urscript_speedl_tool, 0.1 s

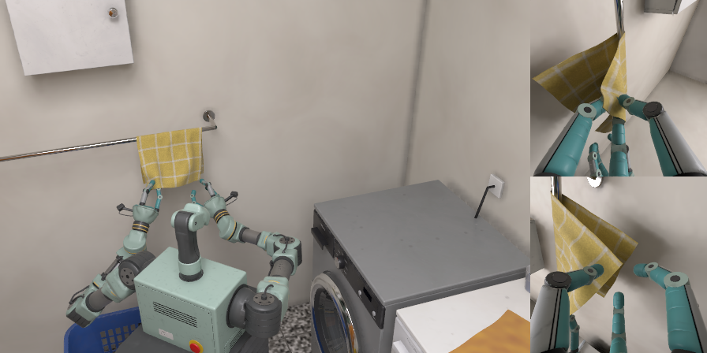R -277 1124 1852, -52 -31 80, -19 95 24, 50, tips 0 -33 146, 29 17 146, -29 17 146. L -444 1055 1766, 23 -64 73, -19 -77 -61, 0, tips 0 8 148, 4 -5 147, -6 -4 148. Camera 2064, -1 50 86, 100 2 0

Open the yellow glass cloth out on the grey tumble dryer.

speedl(in_tool([-0.016, -0.025, 0.095, -0.11, -0.31, 0.32]), a=5) # right
rq_move(165) # right
set_thumb([0.000, 0.000, 0.000]) # right
set_index([0.000, 0.000, 0.000]) # right
set_middle([0.000, 0.000, 0.000]) # right
speedl(in_tool([0.000, 0.000, 0.000, 0.00, 0.00, 0.00]), a=5) # left
rq_move(182) # left
set_thumb([0.000, 0.000, 0.000]) # left
set_index([0.000, 0.000, 0.000]) # left
set_middle([0.000, 0.000, 0.000]) # left
